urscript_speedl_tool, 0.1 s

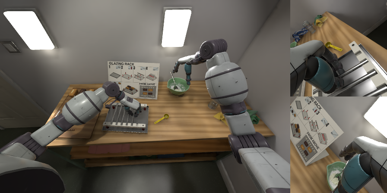R 239 444 598, 0 100 0, -43 0 90, 119, tips 21 -14 152, 30 130 154, 6 130 155. L -80 656 445, 1 100 4, -100 0 6, 4, tips 22 -46 153, 34 -70 154, 10 -70 155. Base. Camera 725, 0 73 68, 100 0 0

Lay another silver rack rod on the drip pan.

speedl(in_tool([0.000, 0.000, 0.000, 0.00, 0.00, 0.00]), a=5) # right
rq_move(0) # right
set_thumb([0.000, 0.000, 0.000]) # right
set_index([0.000, 0.000, 0.000]) # right
set_middle([0.000, 0.000, 0.000]) # right
speedl(in_tool([-0.001, -0.006, 0.001, 0.00, 0.00, 0.00]), a=5) # left
rq_move(255) # left
set_thumb([0.000, 0.000, 0.000]) # left
set_index([0.000, 0.000, 0.000]) # left
set_middle([0.000, 0.000, 0.000]) # left
set_base([0.000, 0.000, 0.00])
